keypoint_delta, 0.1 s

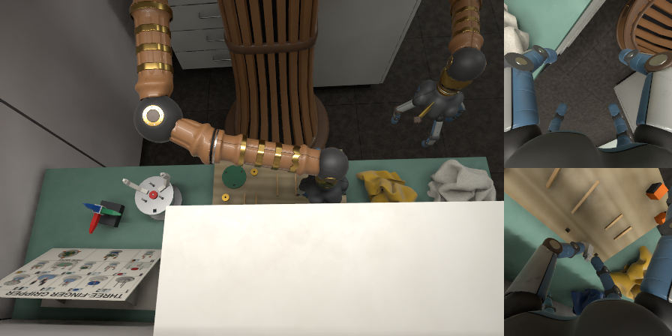R 110 1026 266, 0 100 0, 100 0 -1, 24, tips 0 -22 178, 146 0 157, 0 22 179, -146 0 157. L 457 1016 515, 0 100 0, -100 0 2, 150, tips 0 85 179, 85 0 179, 0 -84 179, -84 0 179. Base. Camera 1125, -10 94 34, 99 10 0

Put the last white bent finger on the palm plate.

R500507500504499500495499500t500501500i500500500m500500500r500500500 L500500500496501500505500500t500500500i500500500m500500500r500500500
